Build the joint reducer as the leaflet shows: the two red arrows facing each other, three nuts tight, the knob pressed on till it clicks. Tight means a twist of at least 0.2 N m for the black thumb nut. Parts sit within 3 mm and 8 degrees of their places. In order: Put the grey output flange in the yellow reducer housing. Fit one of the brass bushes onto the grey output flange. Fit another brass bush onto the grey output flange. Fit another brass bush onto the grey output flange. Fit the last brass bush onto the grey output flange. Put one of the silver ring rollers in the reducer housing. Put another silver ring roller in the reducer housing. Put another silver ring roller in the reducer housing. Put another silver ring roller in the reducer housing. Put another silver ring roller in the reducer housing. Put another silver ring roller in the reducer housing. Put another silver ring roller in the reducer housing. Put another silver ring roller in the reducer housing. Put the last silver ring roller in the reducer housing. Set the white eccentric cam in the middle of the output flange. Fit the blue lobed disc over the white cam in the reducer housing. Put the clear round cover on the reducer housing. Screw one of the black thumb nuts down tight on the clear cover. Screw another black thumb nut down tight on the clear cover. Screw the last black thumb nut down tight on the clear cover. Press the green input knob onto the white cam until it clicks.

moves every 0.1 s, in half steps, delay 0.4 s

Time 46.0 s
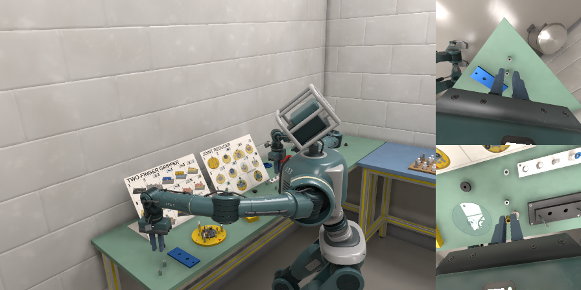C518 R568685687500600500568500573010e643640686 L432687522500600500403500526018e497625484

R418502399498492500500
R418502399498492500500e334496504 Le500500500
R416500401498492502500e337492484
R416500401500492502500e345490468
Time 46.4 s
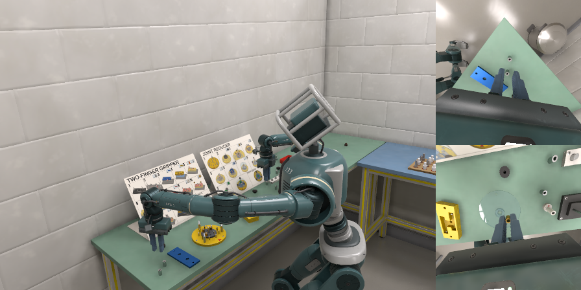C518 R550686665500600501563499578010e617639699 L432687522500600500403500526018e497625484

R418502399500492502500
R418500401500490502500
R418500401498490500500
R416502401498492500500
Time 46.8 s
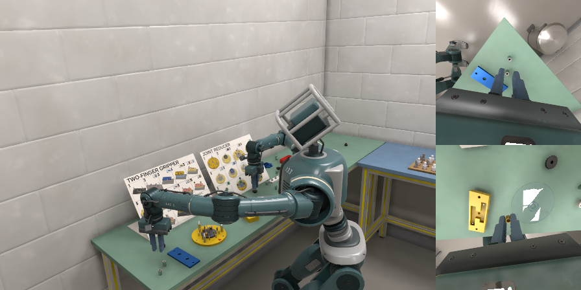C518 R532686642501600500558500582010e580639700 L431687522500600500403500526018e497625484

R416502401500492502500
R416502401500492502500
R416502401500492502500
R422504407500492502500
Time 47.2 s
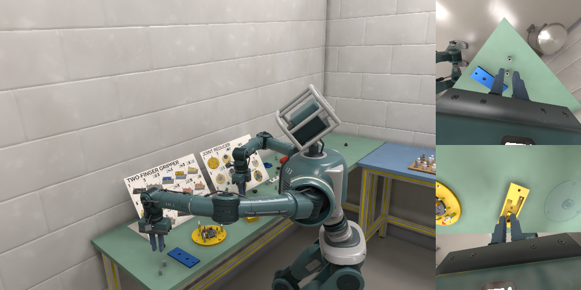C518 R515685620501600500552499586010e549638686 L431687522500600500403500526018e497625484

R429508417498492502500
R437520430498494502500
R448532442500494502500
R465536463
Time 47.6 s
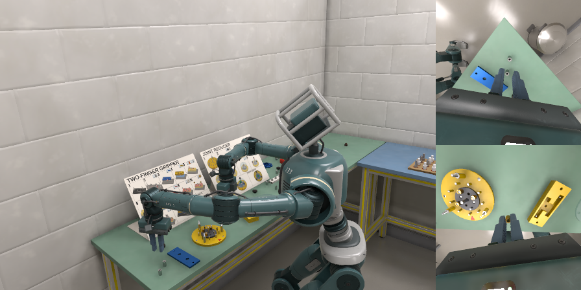C518 R497686597501600500547499589010e529638665 L431687522500600500403500526018e497625484

R481536485
R492522496
hold
hold
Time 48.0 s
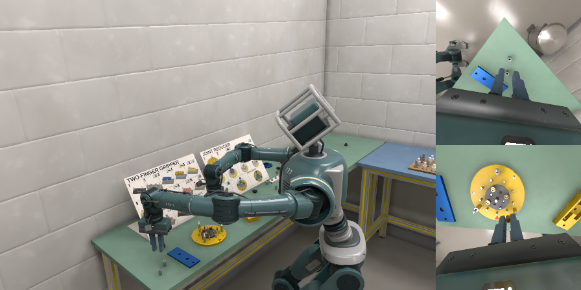C518 R484690580501600500542499591010e521639646 L431687522500600500403500526018e497625484

hold
hold
hold
hold
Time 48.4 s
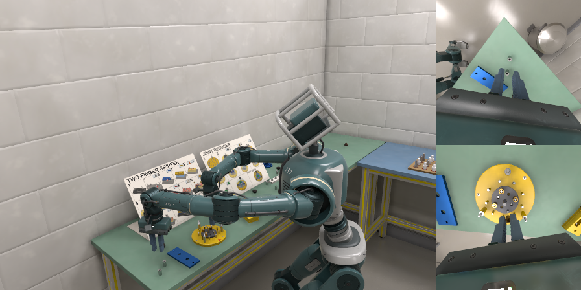C518 R482694578500600500541500591010e520641643 L431687522500600500403500526018e497625484

R500520500 L498524500
R500536498 L496552498
R500536496 L494570498
R500528498 L494574498
R502524500 L498566498
R502520500 L500554500e496518506
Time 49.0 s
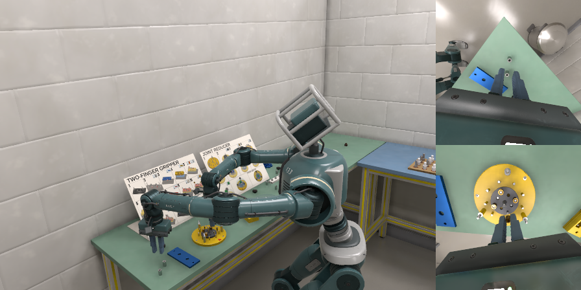C518 R482697578500600500542500591010e520642643 L431690522500600500403500526018e497626484

R500516500 L500540500
R500512500 L500530500
R500508500 L500518498
hold
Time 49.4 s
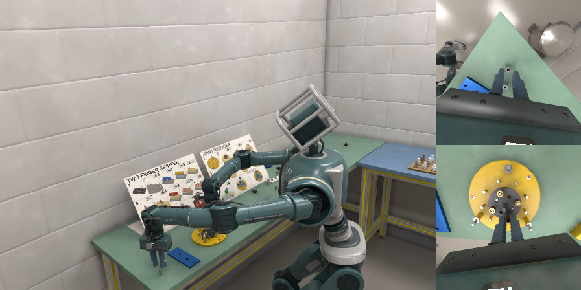C518 R482704578500600500542500591010e520646642 L430706521500600500403500526018e495634485

hold
hold
R500504500500500500510 L500500500500500500482
R500504500500500500508
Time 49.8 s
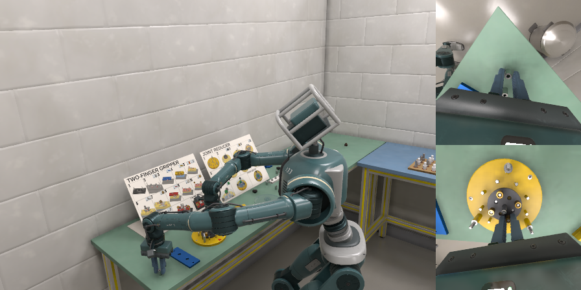C518 R482705578500600500542500591010e520647642 L431711521500600500403500526018e495637486

hold
hold
hold
hold
R500470500 L500486500
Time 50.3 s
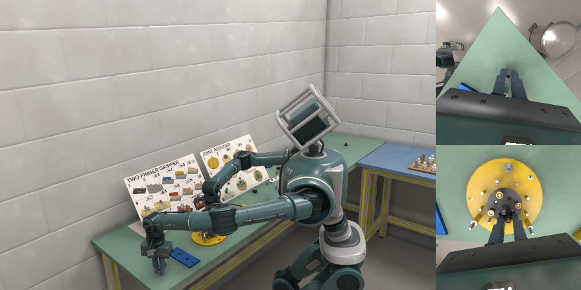C518 R482706578500600500542500591018e520647642 L430711521500600500403500526013e495637486

R500440502 L500472500
R511426514 L500458500
R523426531 L500448502
R536444551 L500438502
R549470568 L502434502
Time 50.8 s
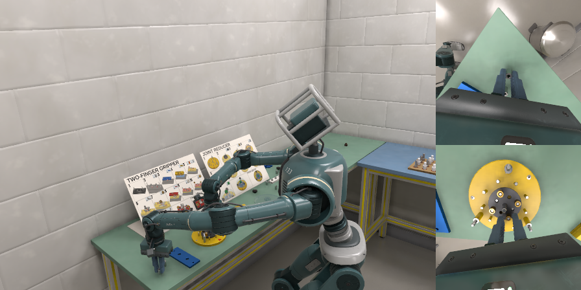C518 R482701578500600500542500591018e520646643 L430709521500600500403500526012e495636486

R559488584 L508438510e504466500
R568494593 L515448519e506468500
R572498599 L523462529e504476500
R574500601 L527474537
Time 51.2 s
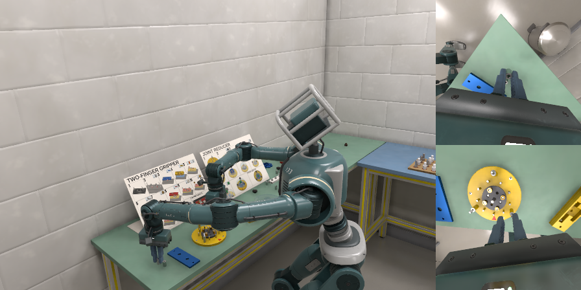C518 R488688586500600500541500591018e523638651 L430697521500600500403500526012e496631485

R574502601e590498591 L532484541
R576502603500500498500e603496586 L536488545
R576500603 L538494549
R574500603 L540498552
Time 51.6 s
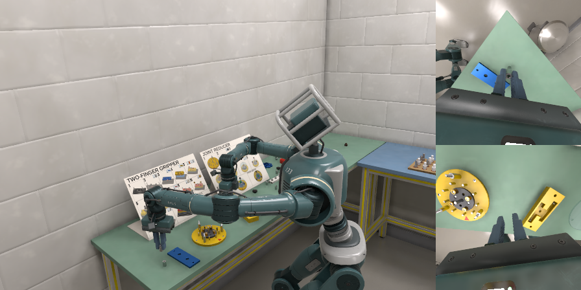C518 R502686607499600500542500591018e535638672 L434686527500600500403500526012e497625484

R574502603 L542498556
R576502603 L544498558e497486518
R576500603 L546500558e497482522
R574500603500500498500 L546500558e495490522
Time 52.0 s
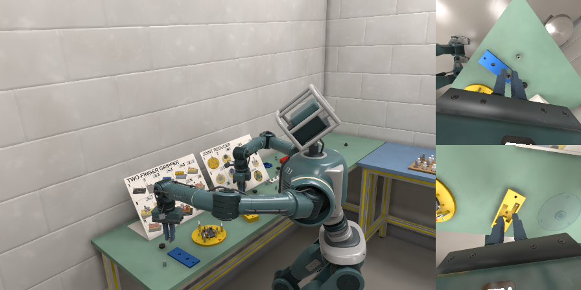C518 R519686630499600500542500591018e557638691 L442684537500600500403500526012e498622485

R574500603 L544500556e495494522
R574500603 L542502556e493494528
R574500603 L540504552500500500500e495492528
R574502603 L538506549
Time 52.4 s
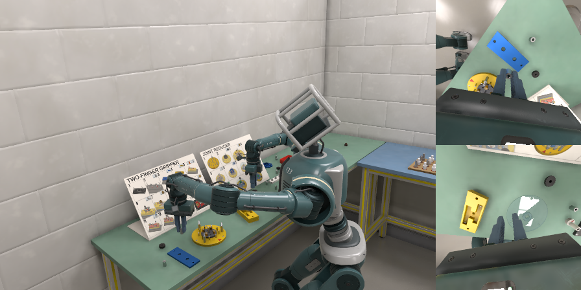C518 R535687654499600500542500591018e589639701 L452684550500600500403500526012e497620488

R574500603 L534510543
R574500603e580502457 L530514539
R572500603e566504459 L527524535
R572500603e551502466 L523532531
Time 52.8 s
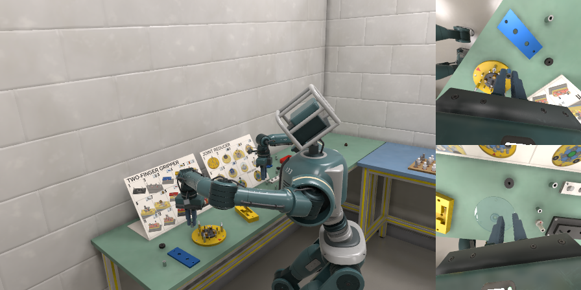C518 R551687677500600500542501591018e621639697 L462685562500600500403500526012e496618494

R574500601e537502473 L515542519
R574500601e527502479 L506548508
R572500603e516500487 L500544502
R572500605e506498498 L500538500
